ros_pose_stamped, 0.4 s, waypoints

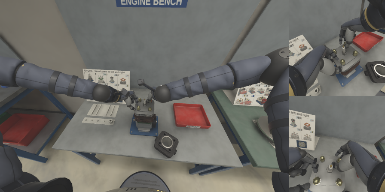R 534 16 265, 10 39 -91, 97 -26 0, 13, tips 15 27 124, 15 67 125, 6 43 75, -10 40 66, -22 39 60. L 471 86 267, -10 -40 -91, -97 26 0, 13, tips 15 -27 124, 15 -66 125, 6 -44 74, -10 -40 66, -21 -39 60. Base. Head 5 46. Camera 131 6 705, 70 6 -72, 8 -100 0
right_pose: {position: {x: 0.5339, y: 0.0161, z: 0.2646}, orientation: {x: -0.776, y: -0.595, z: -0.164, w: 0.128}}
right_gripper: {position: 0.0126}
right_thumb: {thumb_x: 0.0149, thumb_y: 0.0274, thumb_z: 0.1242}
right_index: {index_x: 0.0154, index_y: 0.0665, index_z: 0.1254}
right_middle: {middle_x: 0.0065, middle_y: 0.0433, middle_z: 0.0747}
right_ring: {ring_x: -0.0098, ring_y: 0.0403, ring_z: 0.0662}
right_little: {little_x: -0.0217, little_y: 0.0394, little_z: 0.0600}
left_pose: {position: {x: 0.4711, y: 0.0860, z: 0.2667}, orientation: {x: 0.596, y: -0.775, z: 0.128, w: 0.165}}
left_gripper: {position: 0.0130}
left_thumb: {thumb_x: 0.0153, thumb_y: -0.0270, thumb_z: 0.1244}
left_index: {index_x: 0.0153, index_y: -0.0665, index_z: 0.1252}
left_middle: {middle_x: 0.0063, middle_y: -0.0435, middle_z: 0.0741}
left_ring: {ring_x: -0.0097, ring_y: -0.0400, ring_z: 0.0663}
left_little: {little_x: -0.0212, little_y: -0.0389, little_z: 0.0599}
base: {forward: 0.0000, left: 0.0000, turn_left: 0.000}
head: {pan: 0.083, tilt: 0.798}

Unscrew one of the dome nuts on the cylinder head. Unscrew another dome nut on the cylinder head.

right_pose: {position: {x: 0.5342, y: 0.0160, z: 0.2653}, orientation: {x: -0.776, y: -0.595, z: -0.165, w: 0.128}}
right_thumb: {thumb_x: 0.0145, thumb_y: 0.0277, thumb_z: 0.1245}
right_index: {index_x: 0.0148, index_y: 0.0665, index_z: 0.1252}
right_middle: {middle_x: 0.0064, middle_y: 0.0434, middle_z: 0.0748}
right_ring: {ring_x: -0.0098, ring_y: 0.0402, ring_z: 0.0665}
right_little: {little_x: -0.0216, little_y: 0.0394, little_z: 0.0601}
left_pose: {position: {x: 0.4661, y: 0.0695, z: 0.2630}, orientation: {x: 0.562, y: -0.800, z: 0.121, w: 0.170}}
left_gripper: {position: 0.0127}
left_thumb: {thumb_x: 0.0158, thumb_y: -0.0278, thumb_z: 0.1245}
left_index: {index_x: 0.0150, index_y: -0.0667, index_z: 0.1256}
left_middle: {middle_x: 0.0059, middle_y: -0.0437, middle_z: 0.0748}
left_little: {little_x: -0.0210, little_y: -0.0389, little_z: 0.0600}
